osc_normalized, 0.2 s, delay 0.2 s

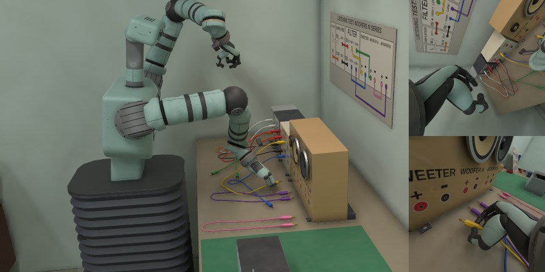R 509 -67 816, 47 15 -87, 28 -96 -1, 2, tips 14 28 90, 15 48 91, 5 37 55. L 375 83 1234, -33 38 -87, -92 -32 21, 11, tips 14 -22 90, 15 -56 92, 6 -36 62. Base. Camera 289 -1590 1562, -1 94 -33, 100 -2 -9

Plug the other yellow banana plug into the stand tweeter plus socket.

[0.041, 0.138, 0.042, 0.079, 0.018, -0.173, 1.00, 0.005, 0.007, -0.002, 0.001, -0.010, -0.006, 0.000, 0.006, -0.003, 0.000, 0.000, 0.000, 0.000, 0.000, 0.000, 0.71, 0.000, 0.000, 0.000, 0.000, 0.000, 0.000, 0.000, 0.000, 0.000, 0.000, 0.000, 0.000]
